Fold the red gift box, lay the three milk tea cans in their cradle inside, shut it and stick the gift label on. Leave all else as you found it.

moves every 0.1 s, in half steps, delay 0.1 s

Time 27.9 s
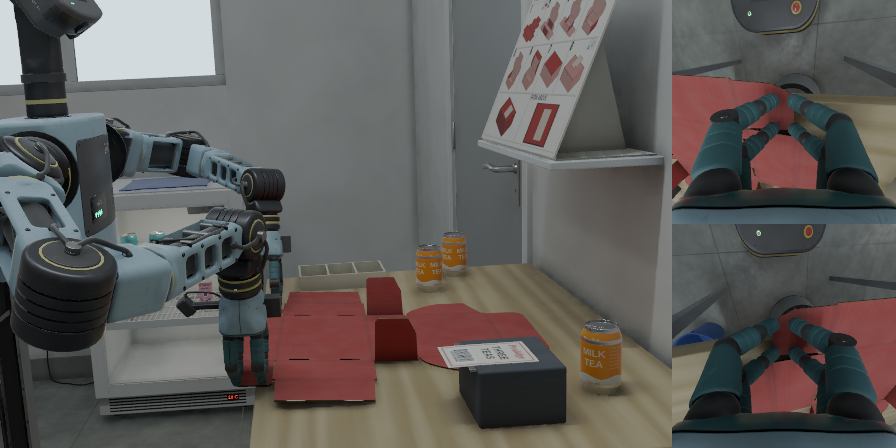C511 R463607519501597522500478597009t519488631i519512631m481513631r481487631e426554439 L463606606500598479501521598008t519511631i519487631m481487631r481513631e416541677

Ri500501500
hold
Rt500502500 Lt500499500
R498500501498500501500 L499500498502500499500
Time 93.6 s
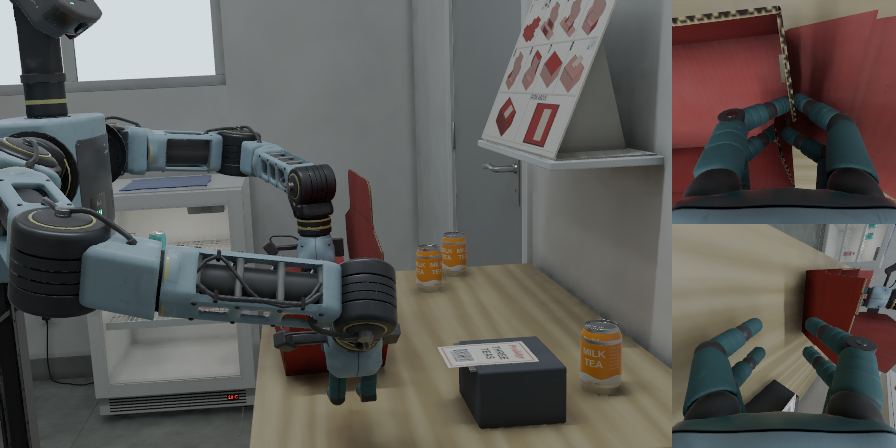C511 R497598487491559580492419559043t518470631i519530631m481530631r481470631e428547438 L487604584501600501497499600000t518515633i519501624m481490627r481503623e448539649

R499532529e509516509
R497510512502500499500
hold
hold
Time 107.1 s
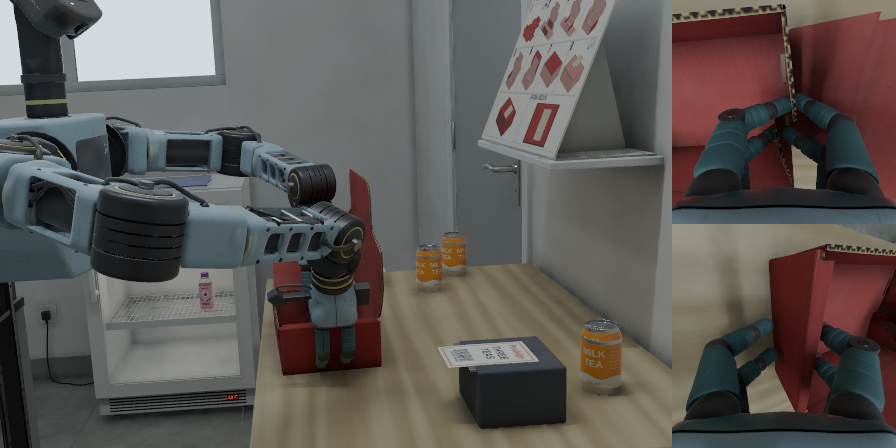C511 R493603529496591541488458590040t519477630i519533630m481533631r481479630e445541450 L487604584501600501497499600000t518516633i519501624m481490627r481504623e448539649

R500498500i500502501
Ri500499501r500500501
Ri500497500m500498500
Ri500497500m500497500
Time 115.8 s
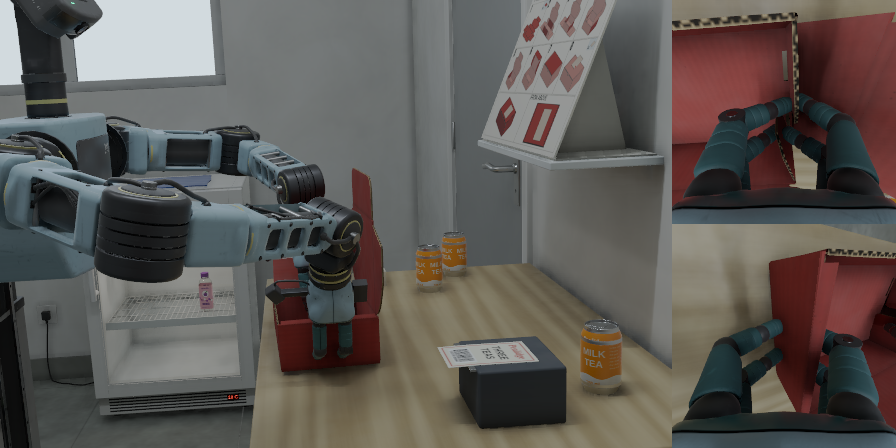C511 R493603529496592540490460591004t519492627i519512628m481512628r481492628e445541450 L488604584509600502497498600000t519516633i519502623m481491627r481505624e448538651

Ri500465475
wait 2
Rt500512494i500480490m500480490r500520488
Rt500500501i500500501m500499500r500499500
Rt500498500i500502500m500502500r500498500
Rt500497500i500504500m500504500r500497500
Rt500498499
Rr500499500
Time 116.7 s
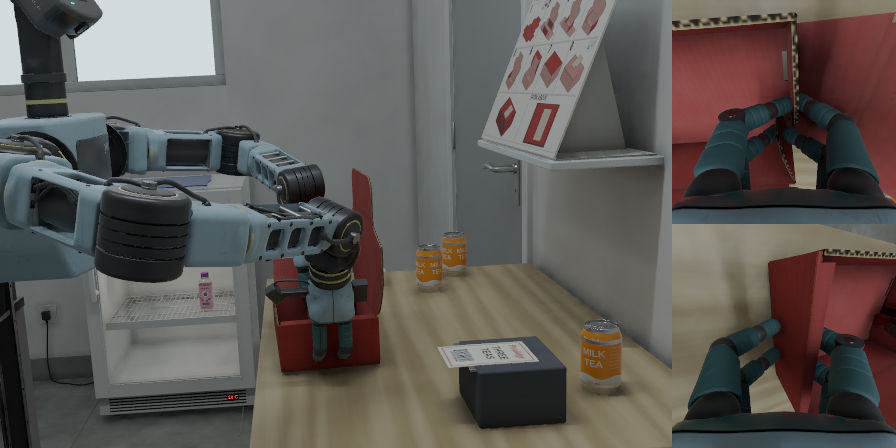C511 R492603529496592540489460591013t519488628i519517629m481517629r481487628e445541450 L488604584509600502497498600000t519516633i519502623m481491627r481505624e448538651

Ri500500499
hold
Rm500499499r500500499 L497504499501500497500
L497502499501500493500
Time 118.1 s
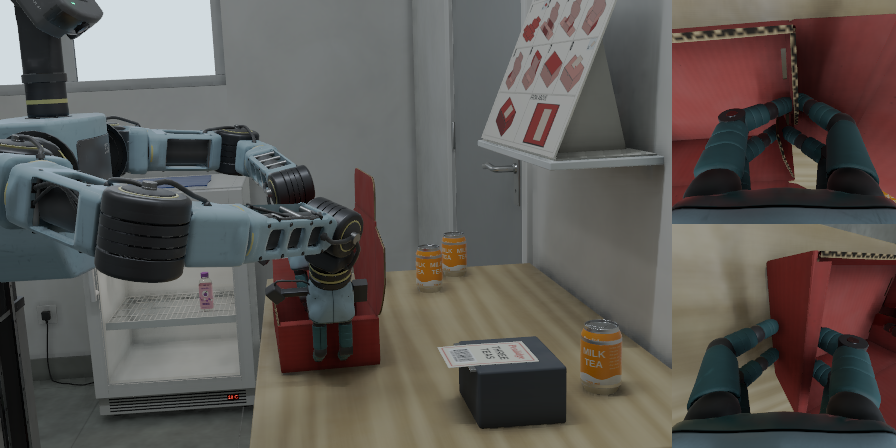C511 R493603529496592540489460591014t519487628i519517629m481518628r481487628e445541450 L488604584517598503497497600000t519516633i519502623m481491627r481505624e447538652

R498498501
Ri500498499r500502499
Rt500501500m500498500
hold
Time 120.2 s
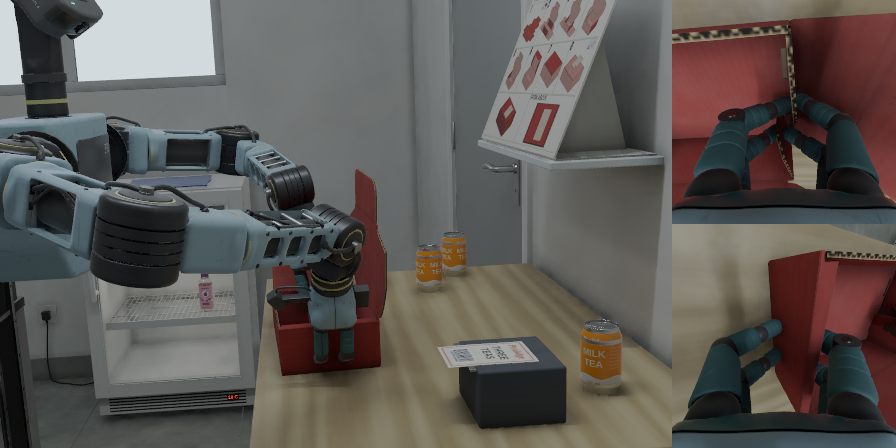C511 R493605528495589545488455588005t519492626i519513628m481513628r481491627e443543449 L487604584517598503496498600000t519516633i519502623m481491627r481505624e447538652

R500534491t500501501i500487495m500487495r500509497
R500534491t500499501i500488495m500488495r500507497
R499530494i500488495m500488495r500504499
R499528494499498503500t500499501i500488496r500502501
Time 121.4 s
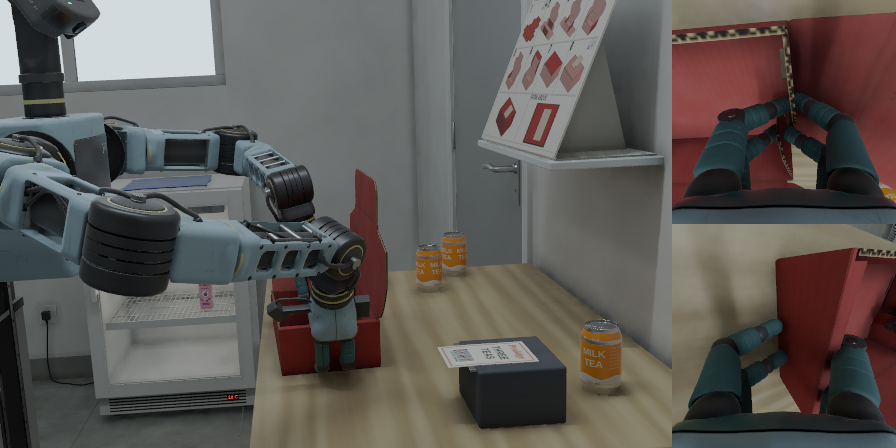C511 R493607528496588547488452587010t519491627i519517629m481517629r481496624e442544448 L487603584517598503496498600000t519516633i519501623m481491627r481505624e447538651

Rr500500502
Rm500489497
R499504498 L500500500
hold
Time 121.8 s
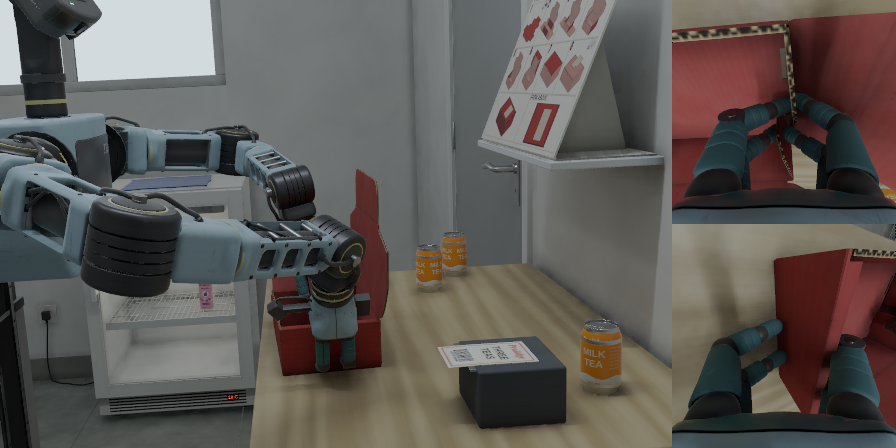C511 R493606528497588547488453587009t519491627i519516629m481516629r481495625e442544448 L487604584517599503496498600000t519516633i519502623m481491627r481505624e447538651

R497516495502498504500 L498500501
R496528491 L497498504501502497500
R495532489504498505500
R496532491502498504500
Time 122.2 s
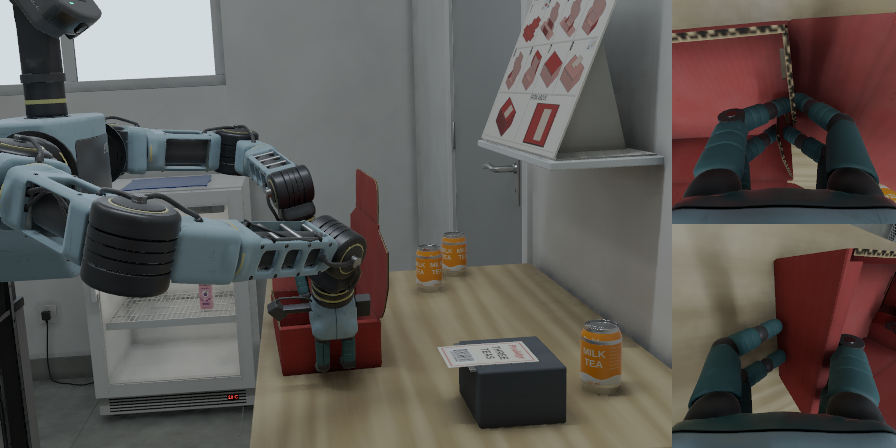C511 R493607528497588548488452587010t519491627i519517629m481517630r481496625e442545448 L487603584517598503496498600000t519515633i519501623m481491627r481505624e447538652

R496530491m500489496
hold
R501502497500500500500 L501500497500500500500
hold
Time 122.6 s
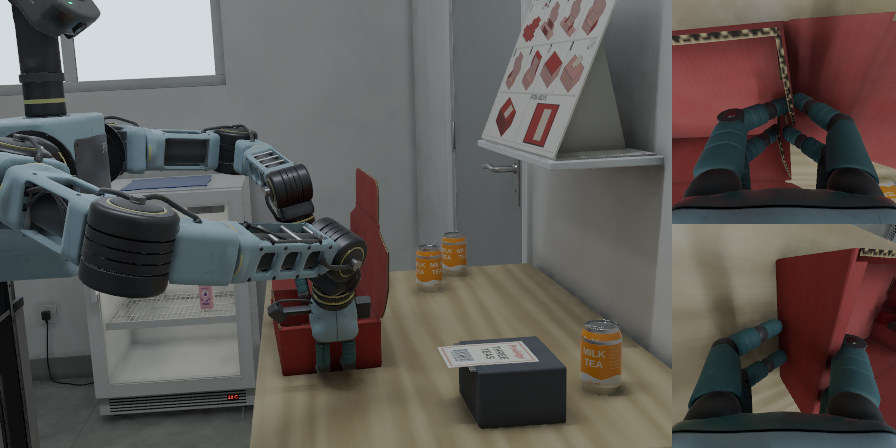C511 R493607527496588548488452587011t519491627i519517629m481517629r481496624e442545448 L487603584518598503496497600000t519515633i519501623m481491627r481505624e447538652

hold
hold
R499504498
R496510497 L498500501
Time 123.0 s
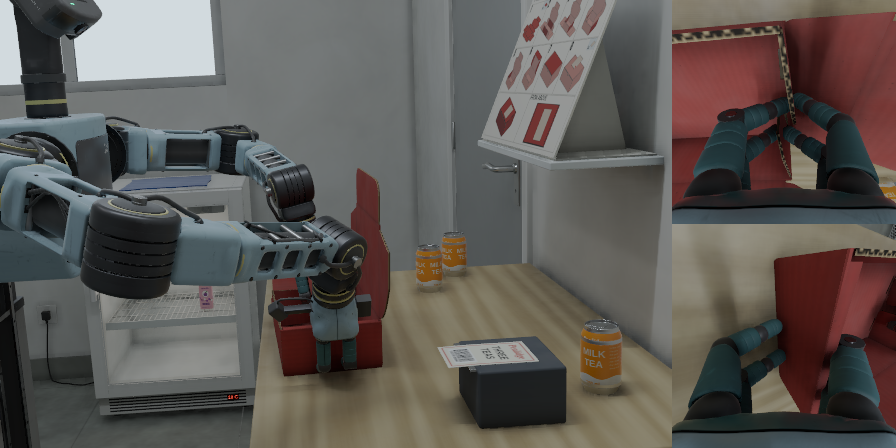C511 R494607527497588548488452587009t519491627i519516629m481516629r481494626e442545448 L487603584517598503496497600000t519515633i519501623m481491627r481505624e447538652

R496522495504498503500 L499502503499502498500
R495528494504498505500 L500504504
R495528494
L500504504499502498500
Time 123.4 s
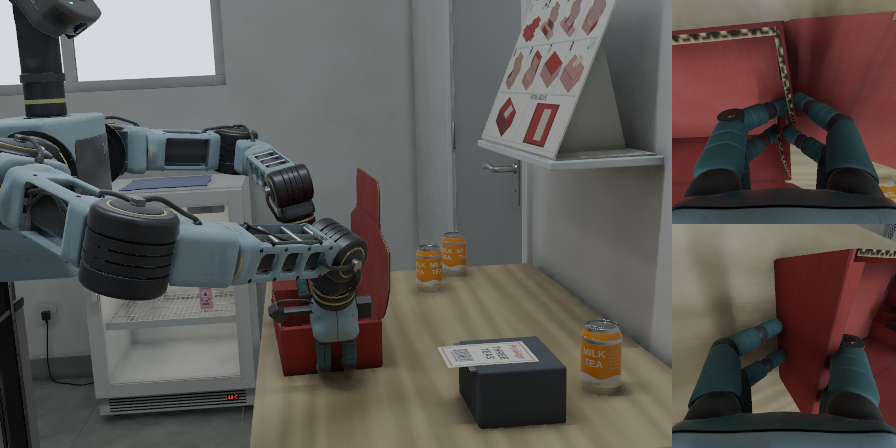C511 R494607527496587549488451586010t519491627i519516629m481516629r481495625e442545448 L487603584518598503496498600000t519515633i519501623m481491627r481505624e447538652

L501504502
hold
hold
R492512497t500501500i500487496m500486496r500503500 L502498499t500496499i500507496m500510495r500492496
R489500501504498505500t500505498i500482493m500482493r500508498 L502494499t500499500i500501500m500501500r500499500
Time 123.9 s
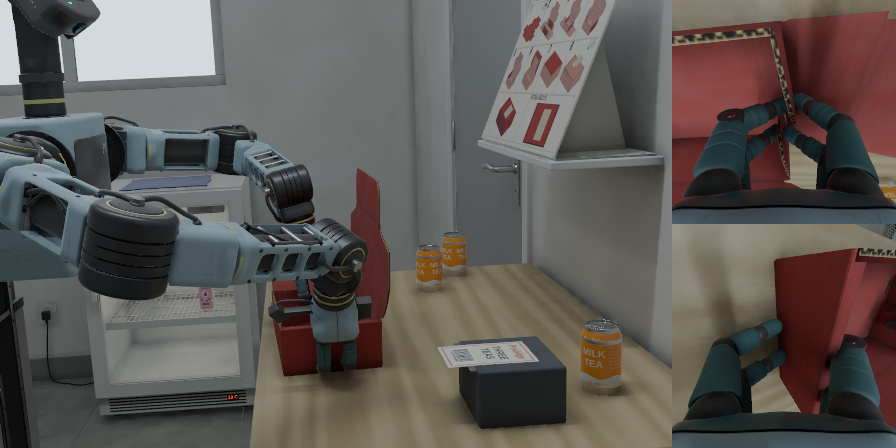C511 R494607527496587549488451587010t519491627i519517629m481517629r481495625e442545448 L487603584518598503496498600000t519515633i519501623m481491627r481505624e447538652

R489498501m500481492r500509497 L502488499t500502500i500498500m500498500r500502500
R489498501505498502500 L500480500t500504500i500497500m500496500r500504500
Ri500483493m500483493 L497460499t500511499i500488503m500490501r500511503
L496438500t499511499i500478506m500485503r500520505
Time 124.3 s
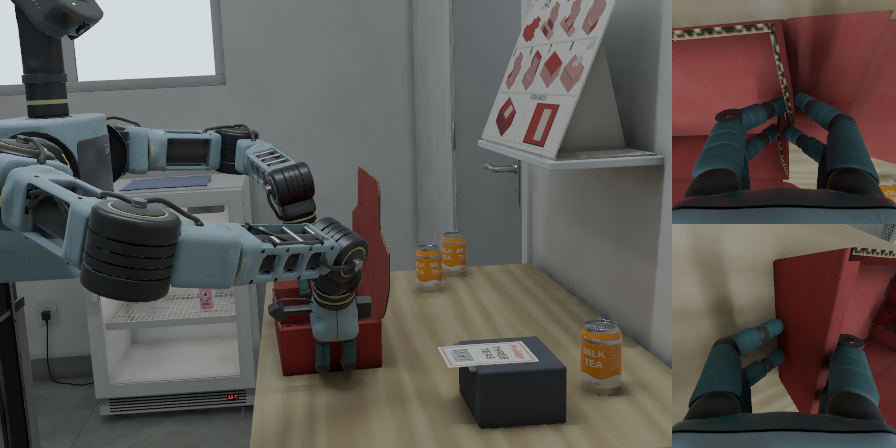C511 R493607527495587549489451586007t519492627i519514629m481515629r481494625e441545448 L488602584518598503497498600003t519518633i519498624m481488627r481507625e447537653

Ri500485494r500511496 L494414505t499507499i500479506m500489503
Rr500511495 L491406509r500509503
Ri500487494 L491428509t500499499i500493502r500503502
L494460505m500498500
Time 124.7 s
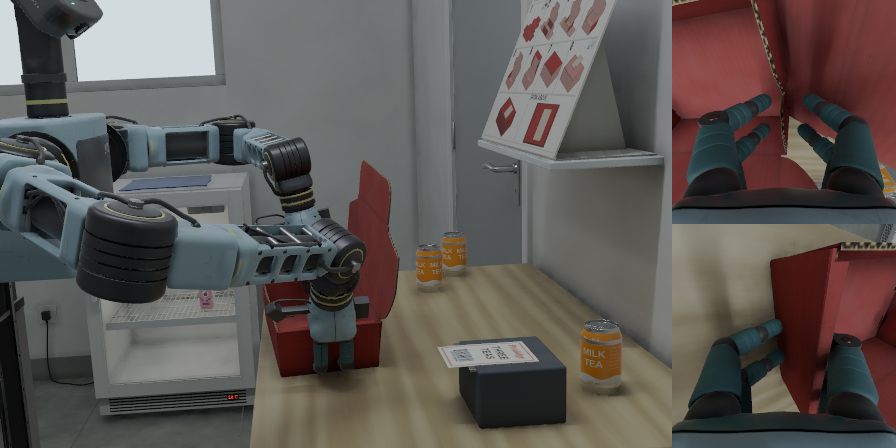C511 R492607527495586550488450586006t519491627i519513629m481515629r481494626e441545447 L487589585519598502497498600033t518527632i519478630m481476630r481525630e446533654

hold
Rr500511495 Li500499500m500499500r500501500
Li500499500
hold
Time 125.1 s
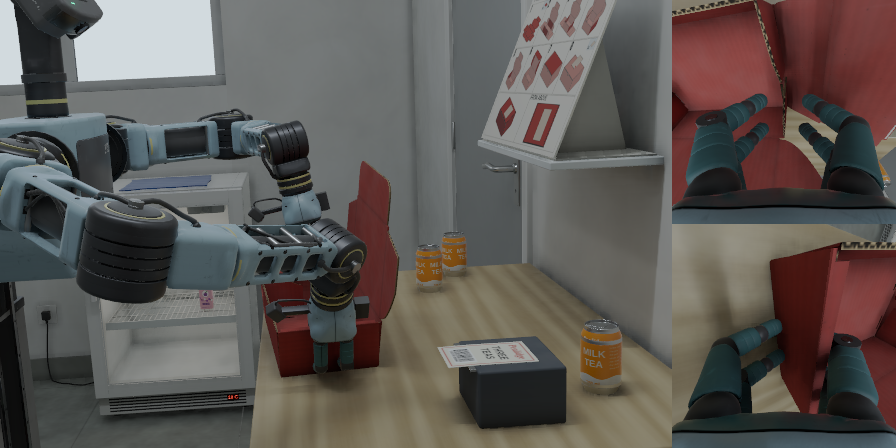C511 R492607527495586550488450586006t519491627i519513629m481515629r481494626e441545447 L487584585518598502497498600035t519526631i519474631m481474631r481526631e445531655

hold
hold
L496498502
hold
hold
L496500502
Rr500512495
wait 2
R498494501 L478484528486500504500t500504500i500496500m500496500r500504500
R495486503r500512494 L457470558473502508500
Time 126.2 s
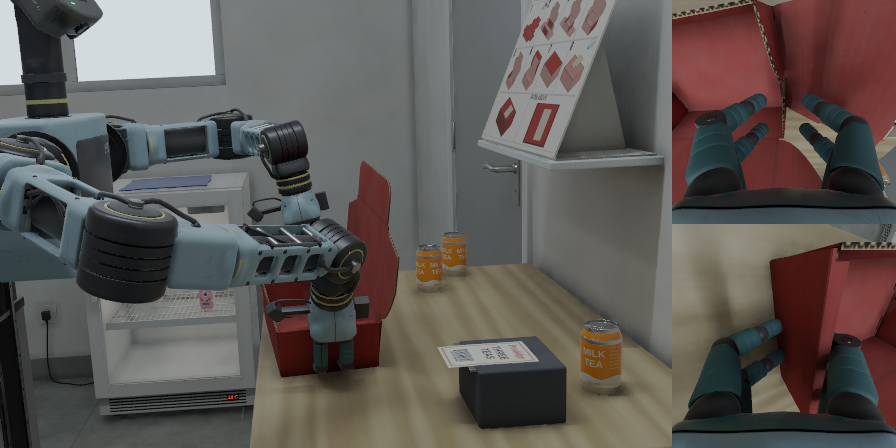C511 R492607527495586550488450586006t519491627i519513629m481515629r481494626e441545447 L486584585518598502497498600036t519526631i519474631m481474631r481526631e444531656

R474484506501502502500 L437456587459502513500i500496500
R450488511500506500500 L429452602452504516500
R430494511500508500500 L429448607450504517500
R421498511500510500500e467492472 L434448604450504517500
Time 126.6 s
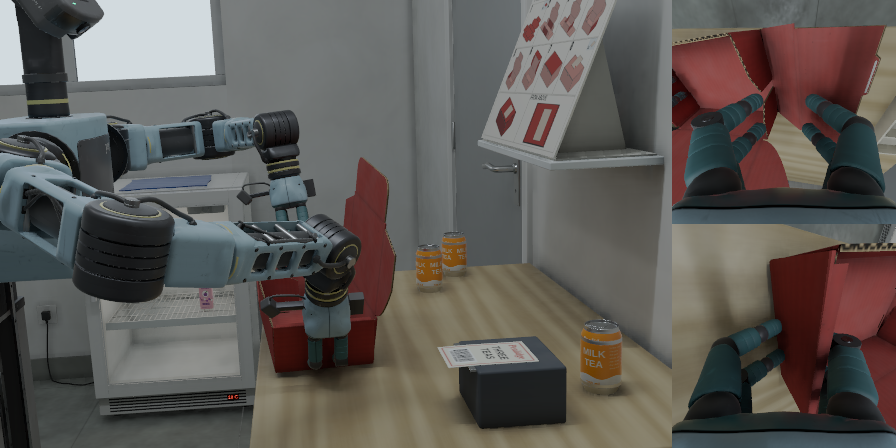C511 R489605528495586550490450586006t519491627i519513629m481515629r481494626e439544446 L478579596513598483498517599043t519530631i519470631m481471631r481530631e429532670

R425500509503508501500e467490473 L444454591456504514500
R436500506503506501500 L454462575464504513500
R457500503 L470476548476502509500
R479500501501502502500
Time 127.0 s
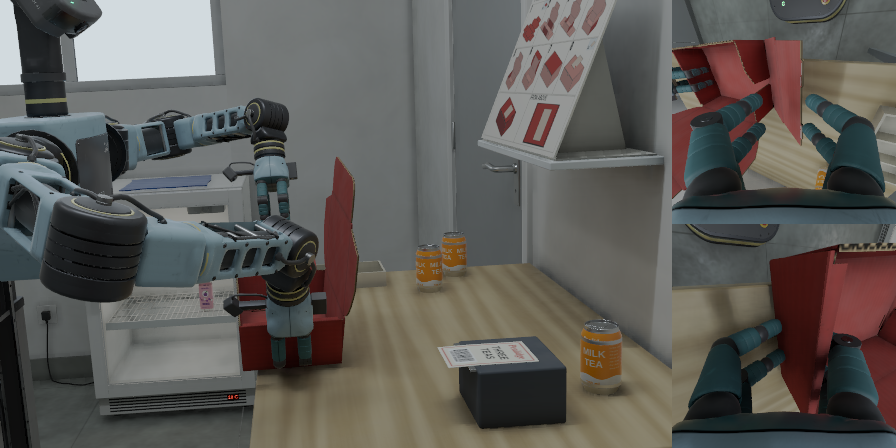C511 R476605530498586551494449586006t519491627i519513629m481515629r481494626e433543440 L467570613504590457498543590044t519530631i519470631m481470631r481530631e403531682

hold
R497500499 L496498502
hold
hold
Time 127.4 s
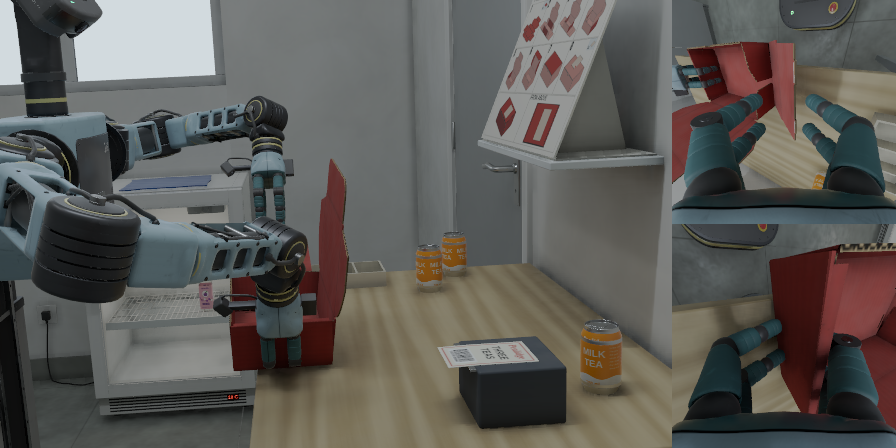C511 R475605530498586551495449586006t519491627i519513629m481515629r481494626e433543440 L466569614502589454497547588044t519530631i519470631m481470631r481530631e401531682

Rm500483492
B501500500
B507499500
Rr500513493 B518496500
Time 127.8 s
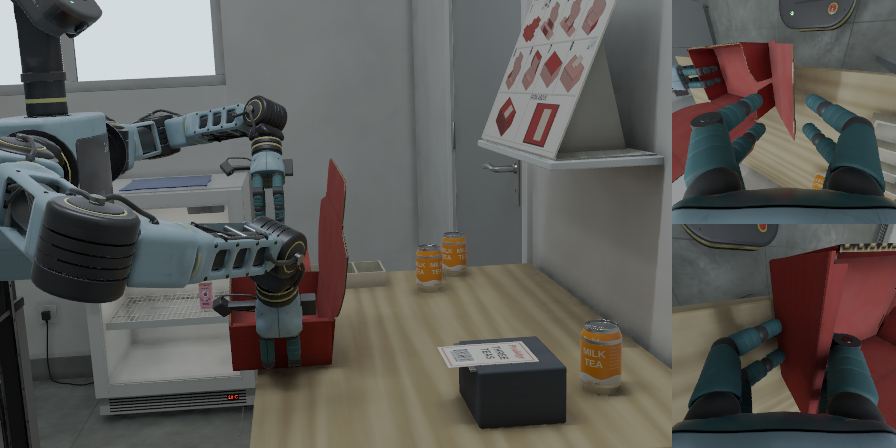C511 R475605530498586551495449586006t519491627i519513629m481515629r481494626e434543440 L466569615502589454497546588044t519530631i519470631m481470631r481530631e402531682

B530494500
B540492500
B547490499
B551489499
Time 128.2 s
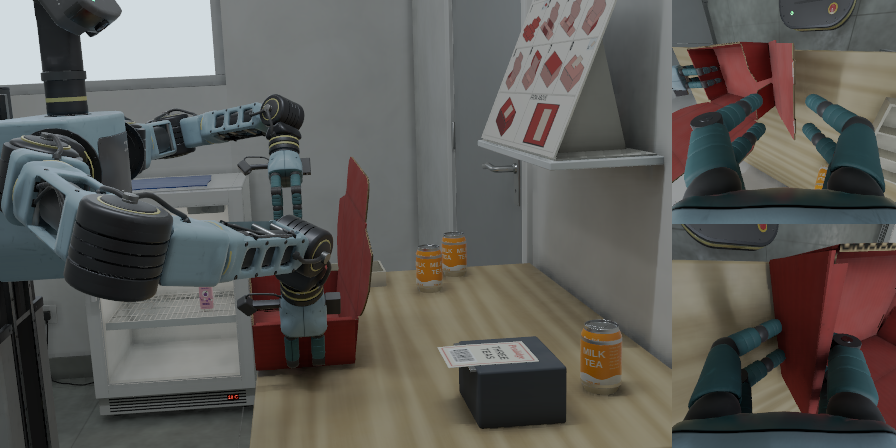C511 R489605527498586550495450586006t519491627i519513629m481515629r481494626e450543437 L480569612502589454497546588044t519530631i519470631m481470631r481530631e419531679

B550490500
B546491500
B539492500
B530494500
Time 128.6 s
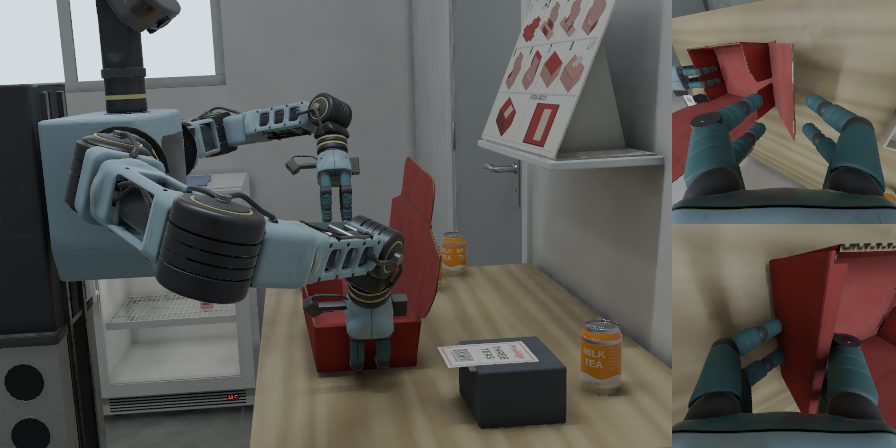C511 R509605524498586551495449586006t519491627i519513629m481515629r481494626e466543435 L500569609502589454497546589044t519530631i519470631m481470631r481530631e435531676

B518496500
Rt500504499
hold
hold
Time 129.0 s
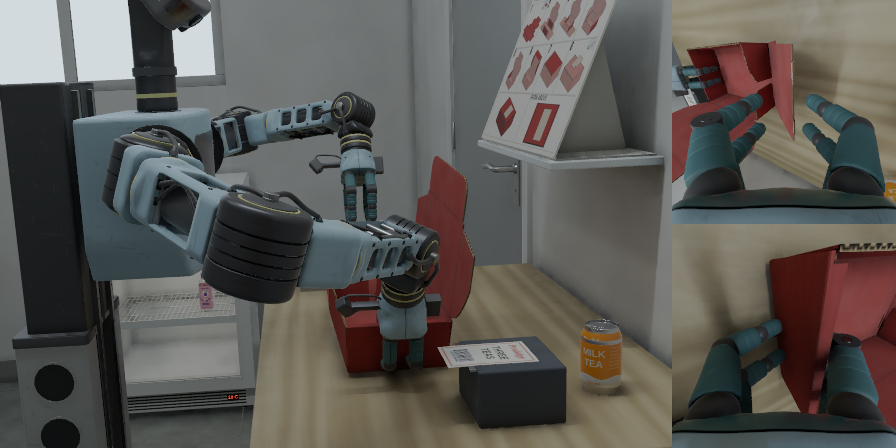C511 R517605522498586551495449586006t519491628i519513629m481515629r481494626e474543433 L508569607502589454497546589044t519530631i519470631m481470631r481530631e443531675

hold
hold
hold
hold
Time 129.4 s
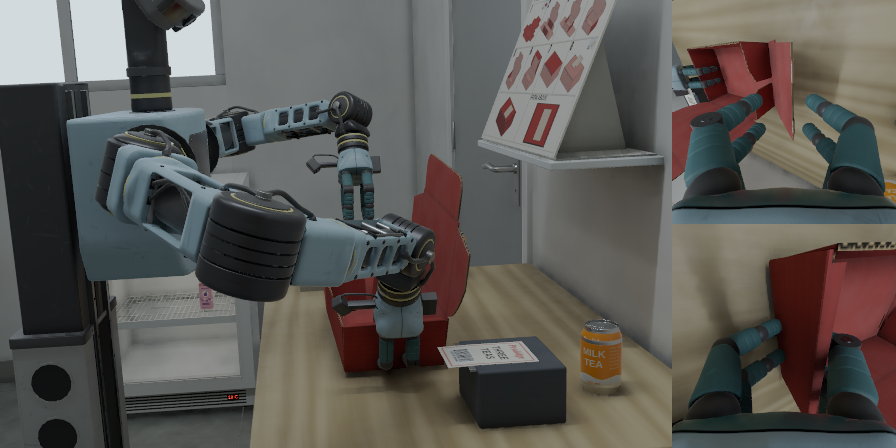C511 R517605523498586551495449586006t519491628i519513629m481515629r481494626e475543433 L508569608502589454497546589044t519530631i519470631m481470631r481530631e443531675

hold
R496502502497500499500t500503499i500492497m500489496r500508496
R496506502495500498500t500501500i500499500m500498500r500501500
R502500504486500498500t500498500i500502500m500502500r500498500
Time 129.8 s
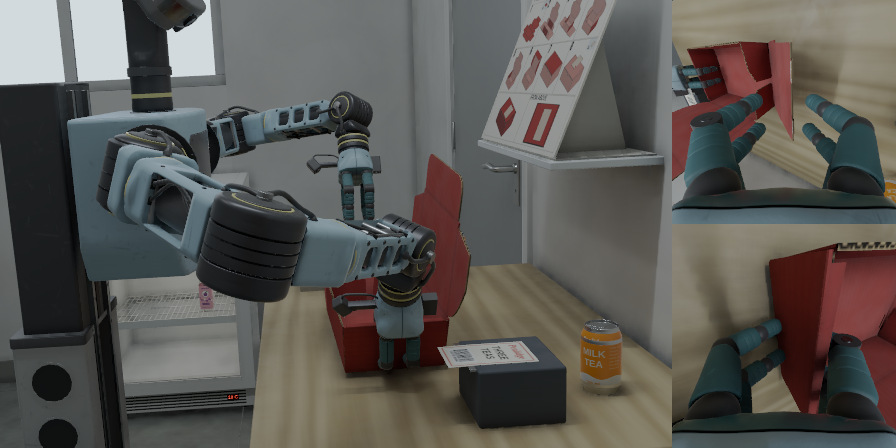C511 R516605523498587550495450587007t519490628i519513629m481515630r481494626e475543434 L508569607502589454497546589044t519530631i519470631m481470631r481530631e443531675

R506488504478500500500t500496500i500503499m500503499r500496500
R505462506469500499500t500496500i500503499m500503499
R503438507460500499500i500502500
R501412511454500497500i500501500m500501500r500499500
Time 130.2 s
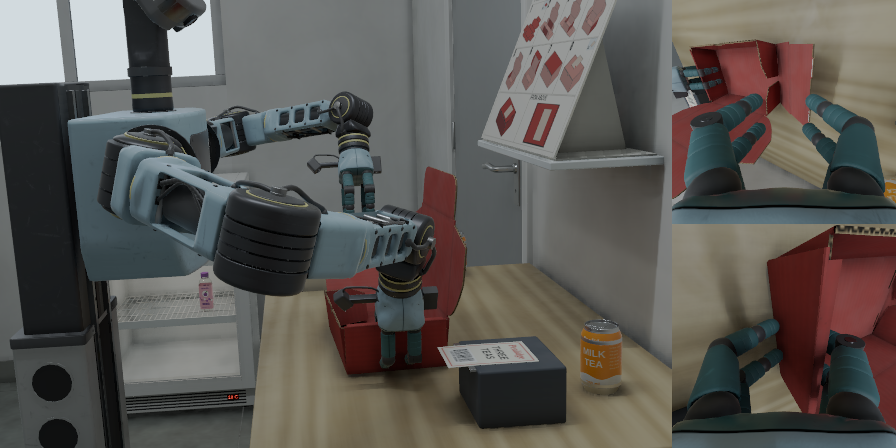C511 R517602523498593538495462592014t519487628i519517629m481519629r481490626e481541438 L508569607502589454497546589044t519530631i519470631m481470631r481530631e443531675

R497400517452500496500m500499500
R495416545454500497500m500499500e581446588
R495442569462500498500
R496470562473500499500t500496501i500502501m500501501r500495502
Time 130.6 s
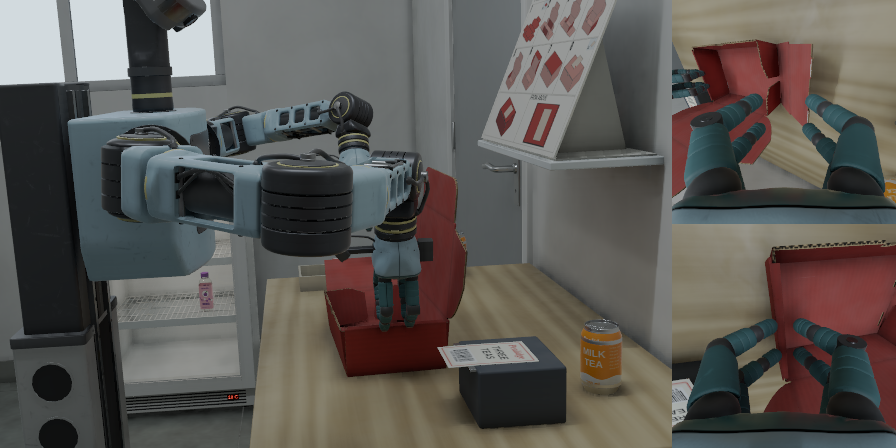C511 R517588527500599513494487599015t519486628i519517629m481518629r481489626e493533451 L508569607502589454497546589044t519530631i519470631m481470631r481530631e443531675

R496486537t500494502i500503501m500503501r500492503
Ri500503502r500491504
Rt500496502i500503501m500502501r500493503
Ri500502501
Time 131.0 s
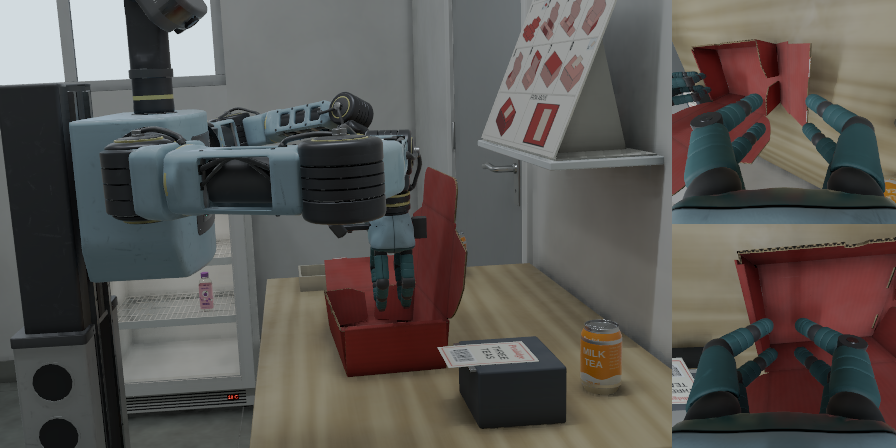C511 R517586534500600504495496600023t519481630i519520630m481520630r481483629e497531457 L508569608502589454497547588044t519530631i519470631m481470631r481530631e443531675

Rt500498501m500501501r500497501
hold
Ri500501500
R498500496
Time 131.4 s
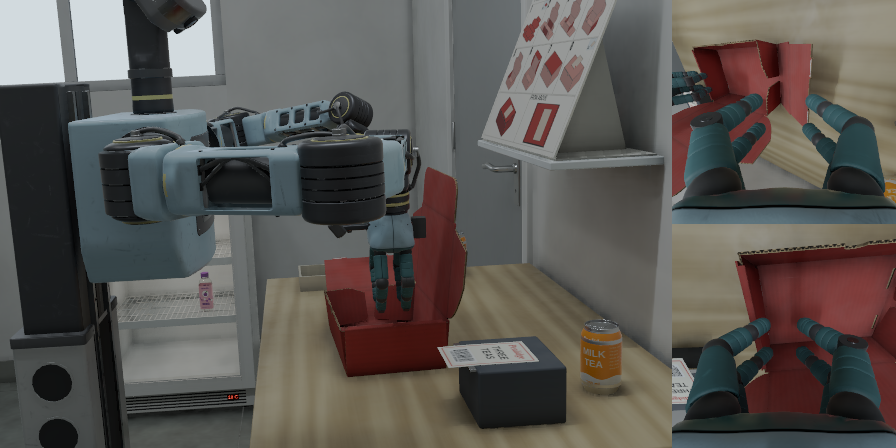C511 R517586534500600504494496600027t519478631i519521631m481522631r481479631e497531457 L508569608502589454497546588044t519530631i519470631m481470631r481530631e443531675

R500500496
hold
hold
hold
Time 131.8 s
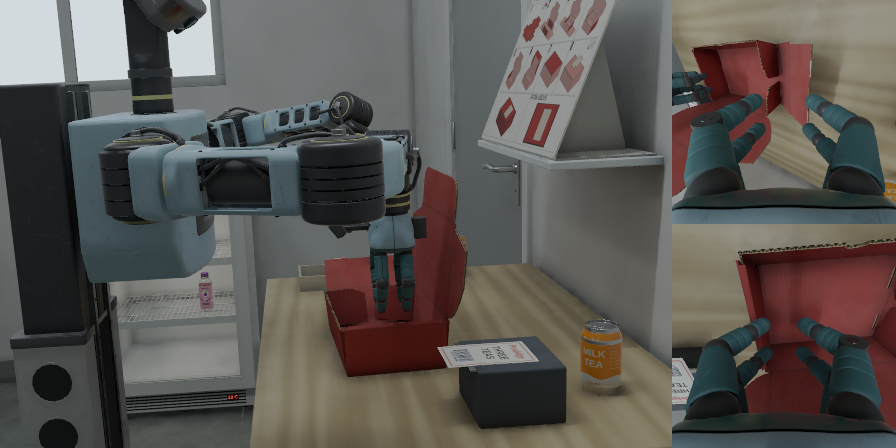C511 R517586534500600504494496600028t519478631i519522631m481522631r481479631e497531457 L508569608502589454497546588044t519530631i519470631m481470631r481530631e443531675

R489524534496492500500 L491530528480496500500
R481552562493486499500 L483560557462494498500
R479586563493488499500 L475584583445490497500
R484602541 L474594590445488495500
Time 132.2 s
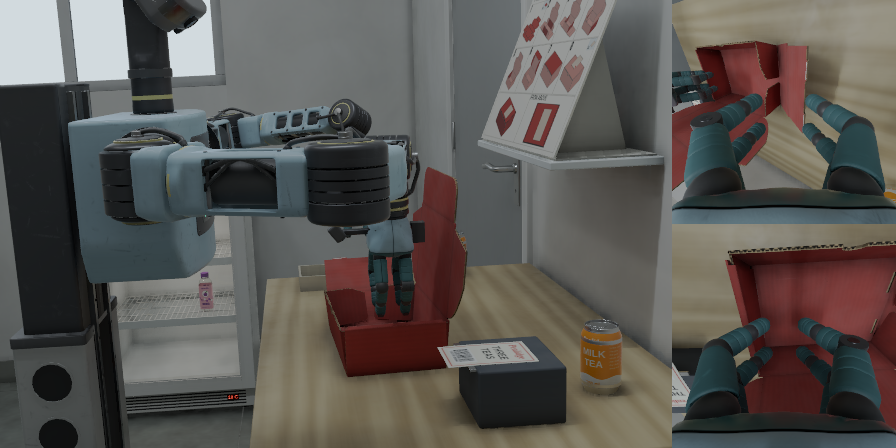C511 R516591539500600501490499599028t519478631i519522631m481522631r481478631e501534465 L507575612503582442495558582044t519530631i519470631m481470631r481530631e433531676

R492594515 L483606568451490495500
R497574499 L494614534463494496500
R499554494e499518507 L505608487473498495500
R498538496 L508590456480498496500
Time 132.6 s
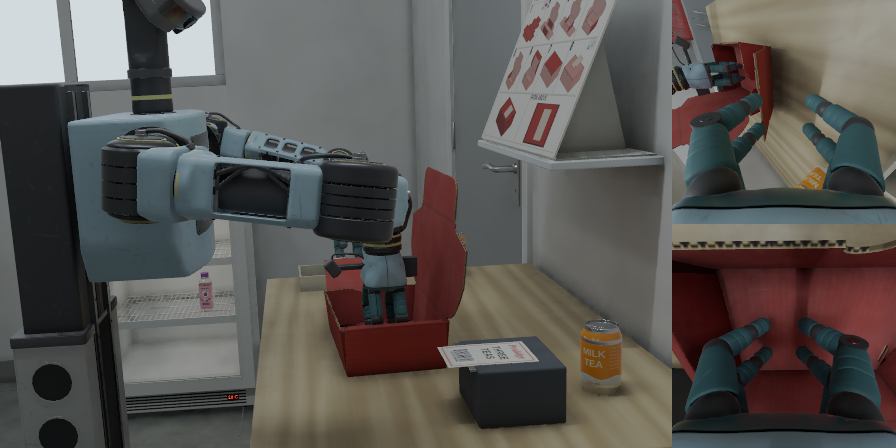C511 R514606543500600500488500599028t519478631i519522631m481522631r481478631e501540468 L504592622507562422494578562044t519530631i519470631m481470630r481530631e431532676

R496522497 L505558455
R496516497m500501500
L500508487
L501500493500500500500
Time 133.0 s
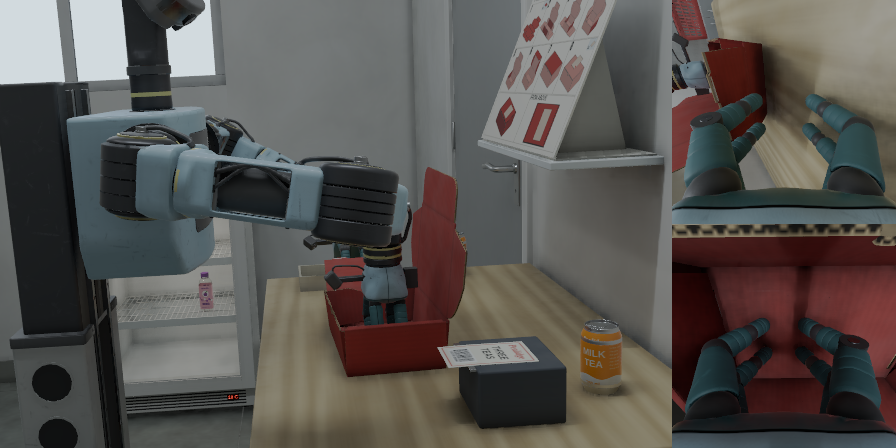C511 R515608543501600500488500599028t519478631i519522631m481521631r481478631e501540468 L505601616509557418494582556044t519530631i519470631m481470631r481530631e435534676

L500498496
hold
Ri500500501r500499501
hold
Rt500500501m500502501
L503496496
Ri500500501
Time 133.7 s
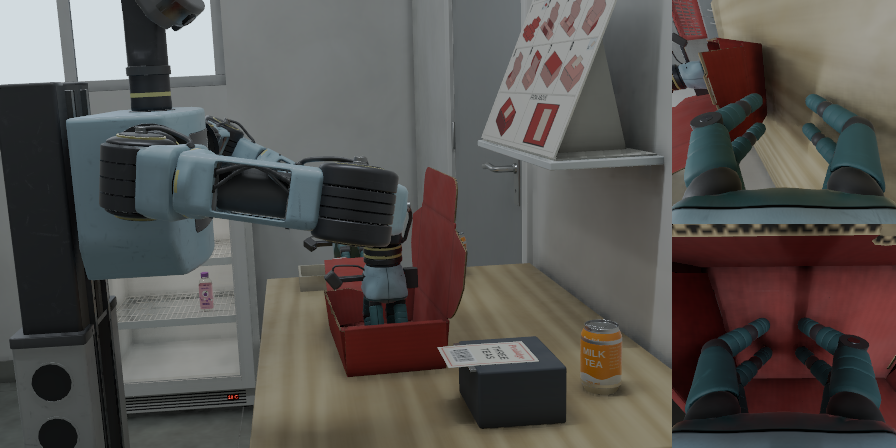C511 R515608543501600500488500599028t519478631i519522631m481521631r481478631e501540468 L506601616509556418494583556044t519530631i519470631m481470631r481530631e435534676

Rr500499501
hold
hold
L500484482496500500500
Rm500503501r500499501 L501470469493500499500
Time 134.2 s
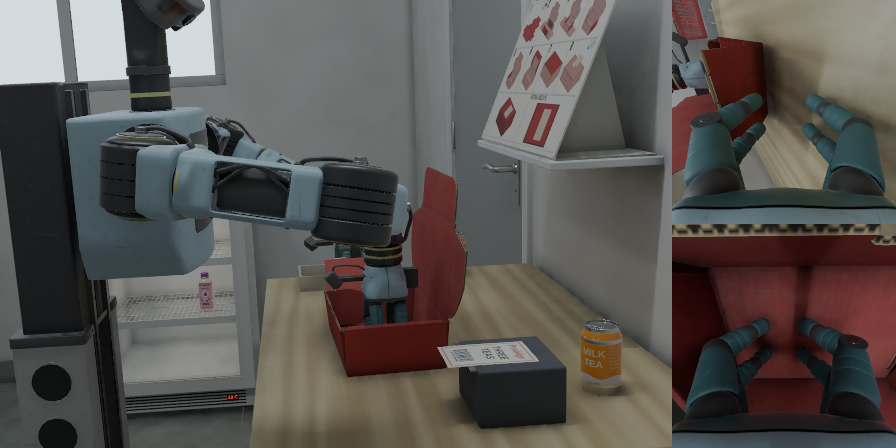C511 R515608543501600500488500599028t519478631i519522631m481521631r481478631e501540468 L506601615509556418494583556044t519530631i519470631m481470631r481530631e436534676

L503462461490500498500
L503464459488500499500
L505462449484500499500
L505460436479500499500
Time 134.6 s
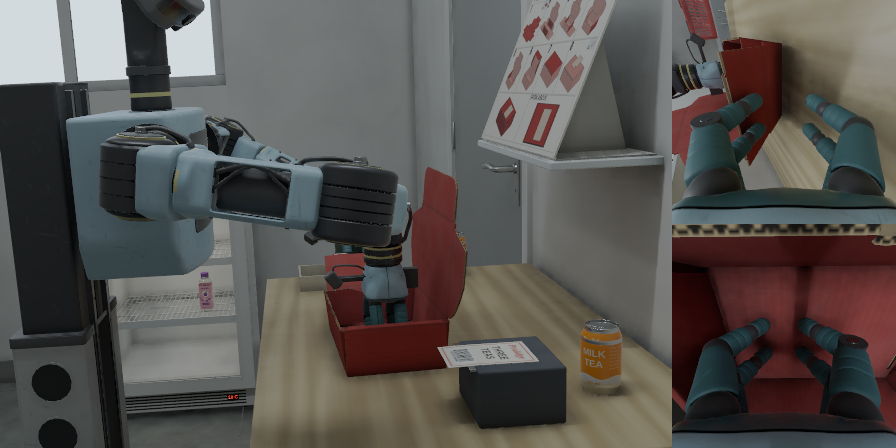C511 R515608543501600500488500599028t519478631i519522631m481522631r481478631e501540468 L507594608509551414495586550044t519530631i519470631m481470631r481530631e436534676

L504462425481500498500
L504468420484500499500
Rm500503501 L504476416
Rr500498501 L506484415
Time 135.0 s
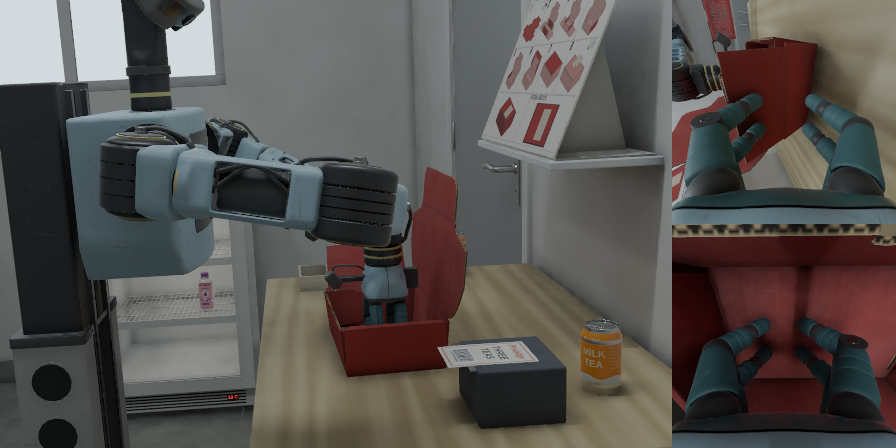C511 R515608543501600500488500599028t519478631i519522631m481522631r481478631e501540468 L507589596509542410496591542044t519530631i519470631m481470631r481530631e439536675

L507494417
L507506421
L506516437509500500500
Rm500504501 L504524458519500502500
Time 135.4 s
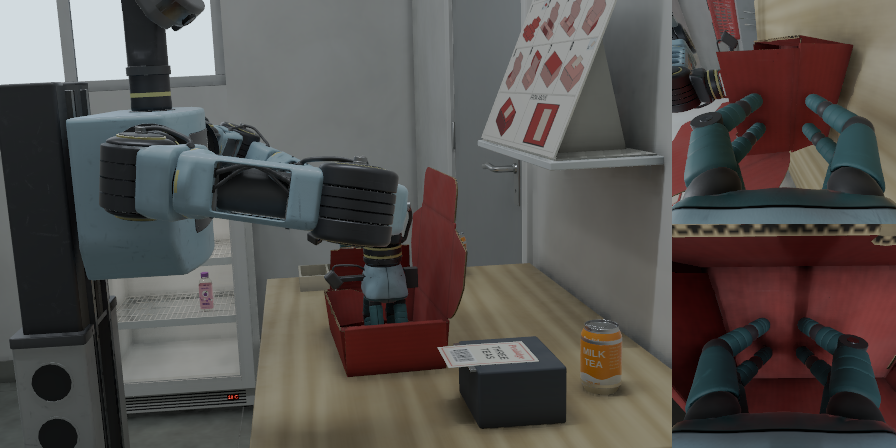C511 R515608543501600500488500599028t519478631i519522631m481522631r481478631e501540468 L509589584509542410496591542044t519530631i519470631m481470631r481530631e445538674

Rt500499500 L501530475522500500500
L499536485521498501500e524494495
L500540491m500501501r500500501e522498494
L499542494507500501500e517508494
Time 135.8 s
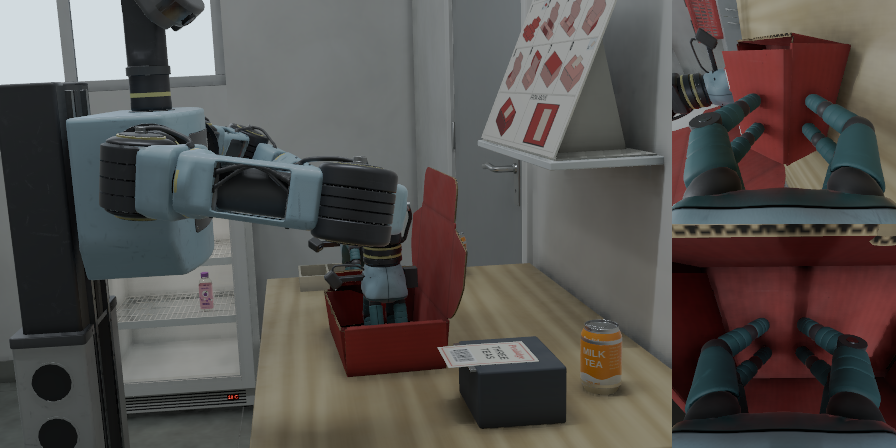C511 R515608543501600500488500599028t519477631i519521631m481522631r481478631e501540468 L509594580509552415495585552047t519530631i519467631m481467631r481530631e450538673

Rt500500501i500501500 L500544496t500499500m500503500r500499500e516516492
L499542494505500502500t500495499i500511499m500512498r500492499e516514492
Rt500500501 L499522489521500503500
L499500483539500503500i500512498
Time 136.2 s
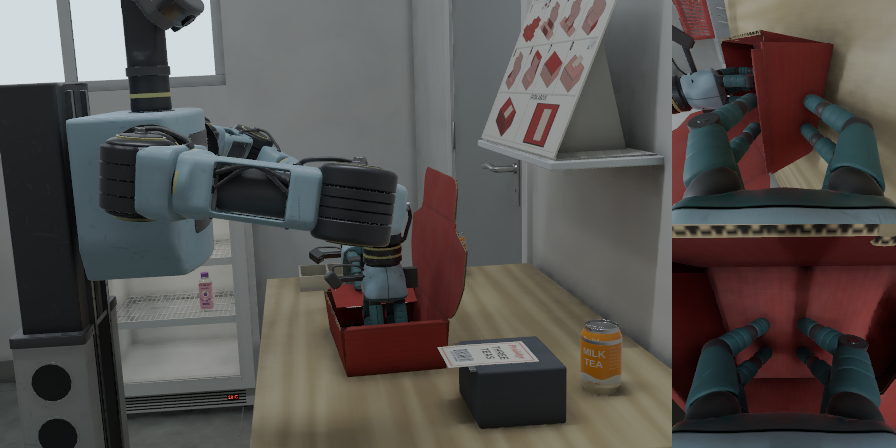C511 R515608543501600500488500599028t519478631i519522631m481522631r481478631e501540468 L509600581509556418494583556040t519526630i519469631m481469631r481525629e452540672

L499484474556502506500i500508498m500508498r500498500
Rr500499501 L500478471568500508500i500504499m500504499r500496500
L502478472577500508500t500497500i500501500m500501500
Rt500501500 L504482476582498505500t500496500r500492499e616442432
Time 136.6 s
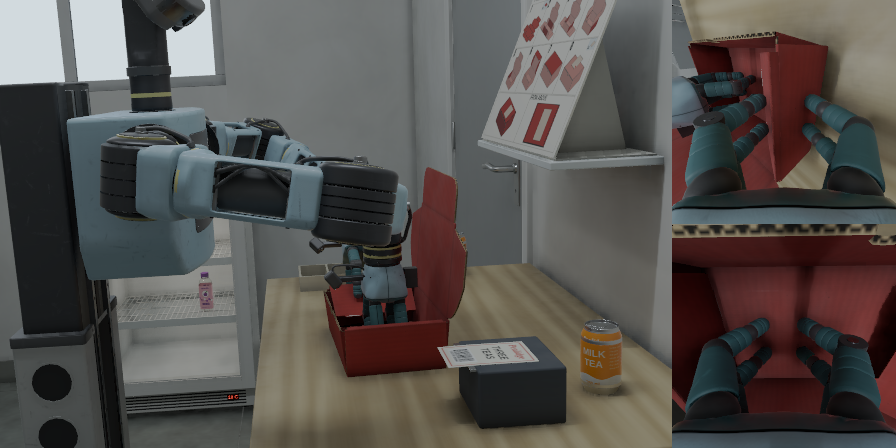C511 R514608543501600500488501599028t519478631i519522631m481522631r481478631e501540468 L509598578504581442492558581038t518529630i519475630m481475630r481530631e462534669

Ri500501500 L507490477584498504500t500497500i500497501m500498501r500494499
L507498481579498502500t500498500i500496501m500497501r500495499
Ri500501501 L507502486556498502500t500498500i500496501m500496501r500496500
L506500493t500498500m500496501r500497500
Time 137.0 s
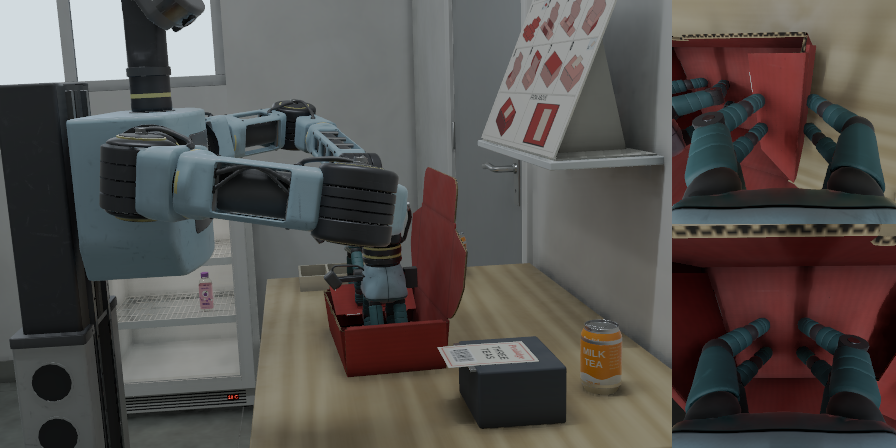C511 R515608543501600500488500599028t519478631i519522631m481523631r481478631e501540468 L509598576502598481490519598043t519531631i519471631m481472631r481531631e481525655

Li500497500m500497500
L502498499504500500500i500498500r500496499
Rr500498501 Lt500495499i500501500m500502500r500493499
Rm500502501 Lt500493498i500505499m500505499r500490497
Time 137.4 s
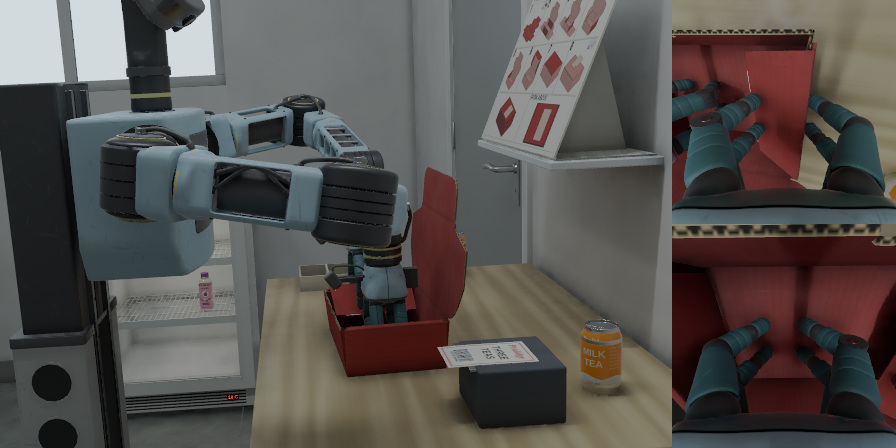C511 R515608543501600500488500599028t519478631i519522631m481523631r481478631e501540468 L509598575502599487490513599045t519531631i519469631m481470631r481531631e483524653

Lt500491498i500508499m500508499r500487497
L500504500502500499500t500488497i500513497m500513497r500481495
Rr500498501 L501510502503500501500t500486497i500514497m500514497r500479495
L500514504500500500500t500486497i500513497m500513497r500478494
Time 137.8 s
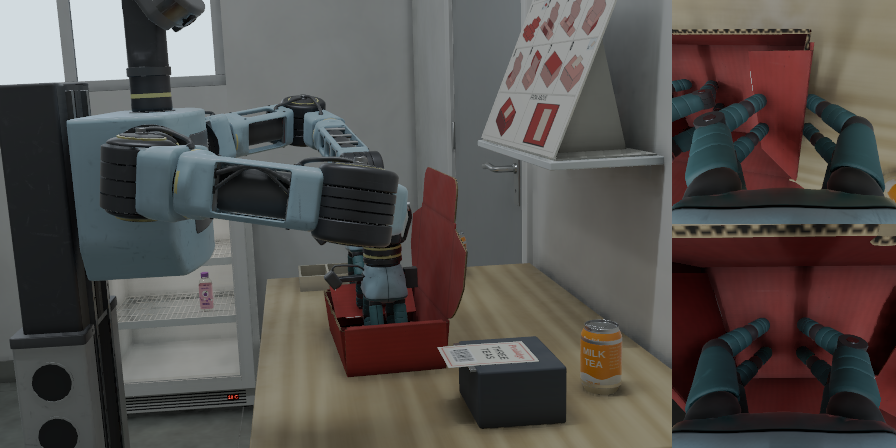C511 R515608543501600500488500599028t519478631i519521631m481522631r481478631e501540468 L509599576502599488490513599032t519526630i519478629m481478629r481526630e483524653

L500514504493500499500t500487497r500479494
Ri500502500 L500516504484500499500t500489497i500508498m500508498r500481494
L499518503479500499500t500490497i500507498m500507498r500482494
L499518503477502498500t500491497i500508497m500508497r500483493
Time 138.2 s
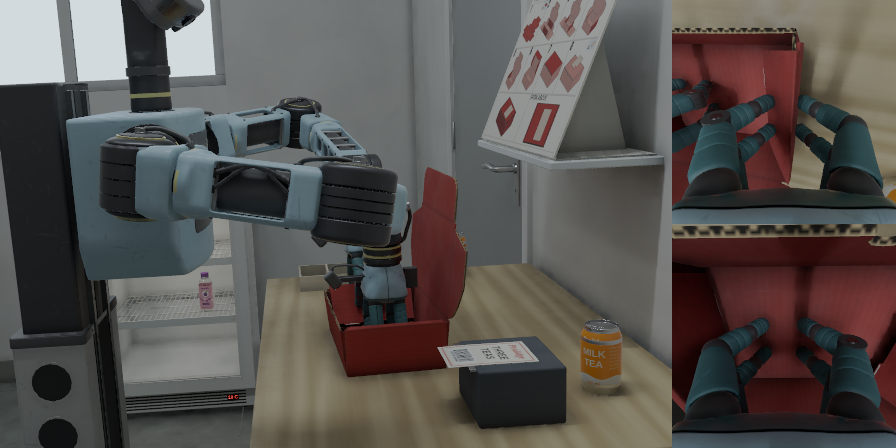C511 R514608543501600500488500599028t519477631i519521631m481522631r481478631e501540468 L509600578503599483490517598019t519519628i519483629m481483629r481518628e481525655

L499520503475502499500t500493498i500512495m500513495r500485495
Ri500502501 L499520503475500499500t500494499i500514494m500514494r500485495
Rr500499501 L498520505478500500500t500494499i500515494m500515494r500485496
L498520505479500499500t500494499i500516493m500517493r500485496
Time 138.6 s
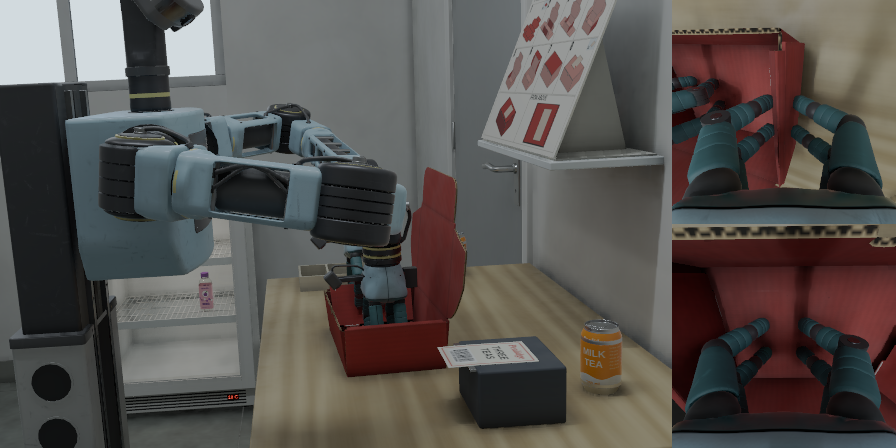C511 R514608543501600500488500599028t519478631i519522631m481522631r481478631e501540468 L509601579504595469490531594015t519514627i519483629m481483629r481513625e473529662

L500520504482502500500t500494499i500518492m500518492r500485496
L500520504485502501500t500494498i500519491m500520490r500486495
Li500521490r500486495
L501516502t500495498i500522489m500522489r500486495
